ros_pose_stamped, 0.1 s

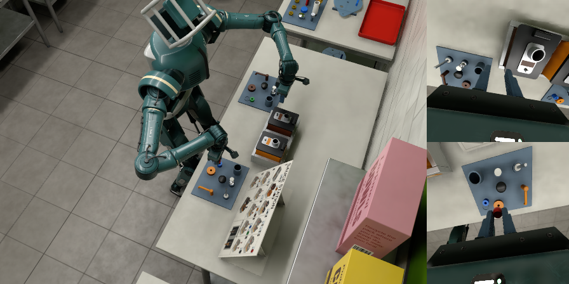R 329 -278 167, 0 0 -100, 1 -100 0, 19. L 480 146 179, 1 0 -100, 0 -100 0, 32. Base. Camera 664 -1018 1679, -22 46 -86, 91 41 -2
right_pose: {position: {x: 0.3286, y: -0.2777, z: 0.1670}, orientation: {x: -1.000, y: -0.004, z: 0.000, w: 0.000}}
right_gripper: {position: 0.0188}
left_pose: {position: {x: 0.4799, y: 0.1456, z: 0.1794}, orientation: {x: -1.000, y: -0.001, z: -0.003, w: 0.001}}
left_gripper: {position: 0.0317}
base: {forward: 0.0000, left: 0.0000, turn_left: 0.000}

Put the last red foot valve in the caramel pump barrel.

right_pose: {position: {x: 0.3582, y: -0.2471, z: 0.1795}, orientation: {x: -1.000, y: -0.004, z: 0.001, w: 0.001}}
right_gripper: {position: 0.0003}
left_pose: {position: {x: 0.4647, y: 0.1702, z: 0.1741}, orientation: {x: -1.000, y: 0.000, z: -0.001, w: 0.001}}
